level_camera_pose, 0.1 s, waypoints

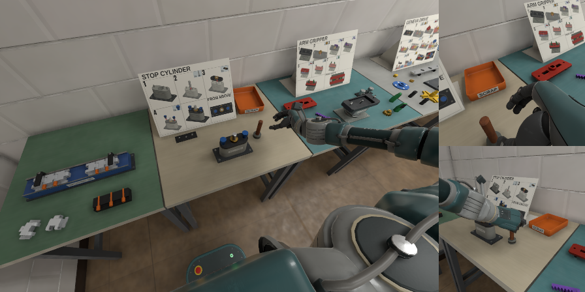R 239 538 501, -59 74 34, 49 -1 87, 45, tips 15 17 125, 23 76 125, 6 76 125, -10 40 66, -22 39 60. Base. Head -20 55. Camera 671, 0 82 57, 100 0 0
R560634375441574534549499587045t500500500i500500500m500500500r500500500l500500500 B500500500 E500500

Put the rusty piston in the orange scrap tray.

R560634375442574534550500587045i500499500
